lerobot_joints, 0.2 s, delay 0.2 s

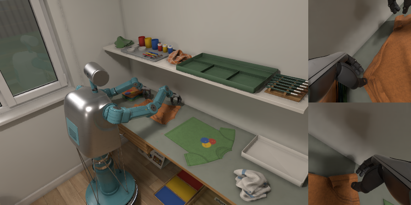R joints 76 3 -43 44 11 -67 45, 749 -144 856, 8 -2 -100, 96 -26 8, 29, tips 15 25 124, 21 69 125, 4 69 125. L joints 64 19 -42 80 28 -79 30, 662 154 855, 0 0 -100, -100 9 0, 20, tips 15 -29 124, 21 -64 125, 4 -64 125. Torso joints 234. Base. Camera -424 -1249 1875, 54 66 -52, 73 -68 -9
{"right_j1.pos": 75.8, "right_j2.pos": 2.6, "right_j3.pos": -42.7, "right_j4.pos": 44.2, "right_j5.pos": 10.8, "right_j6.pos": -67.5, "right_j7.pos": 45.3, "right_grip.pos": 30, "right_thumb_x.pos": 15.1, "right_thumb_y.pos": 24.7, "right_thumb_z.pos": 124.5, "right_index_x.pos": 21.4, "right_index_y.pos": 68.6, "right_index_z.pos": 125.3, "right_middle_x.pos": 4.4, "right_middle_y.pos": 69.0, "right_middle_z.pos": 125.3, "left_j1.pos": 63.8, "left_j2.pos": 19.4, "left_j3.pos": -41.9, "left_j4.pos": 79.8, "left_j5.pos": 28.1, "left_j6.pos": -78.5, "left_j7.pos": 30.0, "left_grip.pos": 21, "left_thumb_x.pos": 15.1, "left_thumb_y.pos": -29.4, "left_thumb_z.pos": 124.4, "left_index_x.pos": 20.9, "left_index_y.pos": -64.4, "left_index_z.pos": 125.4, "left_middle_x.pos": 4.2, "left_middle_y.pos": -64.4, "left_middle_z.pos": 125.4, "t1.pos": 233.5, "forward.pos": 0.0, "left.pos": 0.0, "turn_left.pos": 0.0}

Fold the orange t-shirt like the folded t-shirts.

{"right_j1.pos": 75.5, "right_j2.pos": 2.4, "right_j3.pos": -42.7, "right_j4.pos": 43.4, "right_j5.pos": 10.6, "right_j6.pos": -66.5, "right_j7.pos": 45.4, "right_grip.pos": 30, "right_thumb_x.pos": 15.3, "right_thumb_y.pos": 25.2, "right_thumb_z.pos": 124.5, "right_index_x.pos": 21.4, "right_index_y.pos": 68.7, "right_index_z.pos": 125.2, "right_middle_x.pos": 4.4, "right_middle_y.pos": 69.0, "right_middle_z.pos": 125.3, "left_j1.pos": 63.2, "left_j2.pos": 19.3, "left_j3.pos": -42.1, "left_j4.pos": 79.4, "left_j5.pos": 27.7, "left_j6.pos": -77.7, "left_j7.pos": 30.0, "left_grip.pos": 21, "left_thumb_x.pos": 15.0, "left_thumb_y.pos": -28.8, "left_thumb_z.pos": 124.7, "left_index_x.pos": 20.9, "left_index_y.pos": -64.6, "left_index_z.pos": 125.5, "left_middle_x.pos": 4.2, "left_middle_y.pos": -64.6, "left_middle_z.pos": 125.5, "t1.pos": 233.5, "forward.pos": 0.0, "left.pos": -0.2, "turn_left.pos": 0.0}
